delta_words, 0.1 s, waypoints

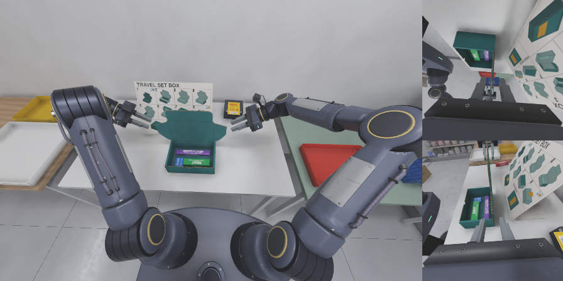R 104 506 459, -82 57 3, 4 0 100, 30. L -296 506 475, 82 58 -4, 4 0 100, 30. Base. Camera 710, 0 80 59, 100 0 0

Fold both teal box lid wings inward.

R left 20 down 10 close 11 L right 20 down 10 tipaway 0 close 11
